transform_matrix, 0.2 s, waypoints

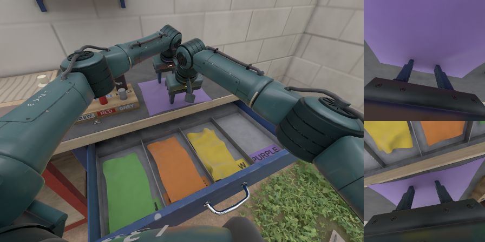R 571 194 859, 32 28 -90, -65 76 0, 52. L 705 306 858, 32 28 -91, -65 76 0, 53. Base. Head 19 41. Camera 109 27 1179, 71 24 -66, 32 -95 0
right matrix: -0.686 -0.652 0.323 0.571 -0.590 0.758 0.278 0.194 -0.427 0.000 -0.904 0.859; gripper: 0.052
left matrix: -0.687 -0.651 0.323 0.705 -0.589 0.759 0.277 0.306 -0.425 0.000 -0.905 0.858; gripper: 0.053
base: 0.000 0.000 0.000
head: 0.329 0.720

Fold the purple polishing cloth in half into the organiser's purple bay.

right matrix: -0.686 -0.652 0.323 0.571 -0.590 0.758 0.278 0.194 -0.426 0.000 -0.905 0.857; gripper: 0.047
left matrix: -0.690 -0.651 0.316 0.705 -0.591 0.759 0.274 0.306 -0.418 0.002 -0.908 0.857; gripper: 0.047
